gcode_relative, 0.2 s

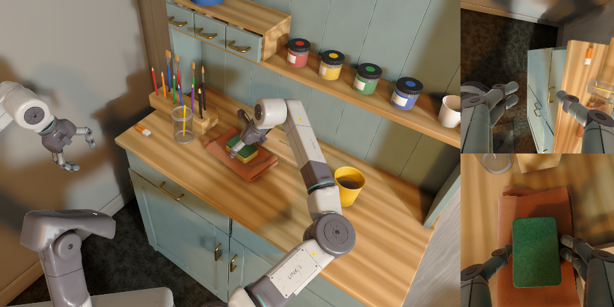R 766 -412 863, 33 23 -92, 59 -81 0, 74, tips 0 -46 146, 12 45 147, -12 45 147. L 699 75 961, 24 -25 -94, 66 -67 34, 61, tips 0 39 145, 12 -38 147, -12 -39 147. Camera -78 -240 1727, 68 -11 -72, -14 -99 2

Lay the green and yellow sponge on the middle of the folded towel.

T1 G91 G1 X0.0 Y0.0 Z0.0 A0.0 B0.0 C0.0 S75.0
T1 M100 (thumb) 0.0 0.9 0.1
T2 G91 G1 X0.0 Y0.0 Z0.0 A0.0 B0.0 C0.0 S60.3
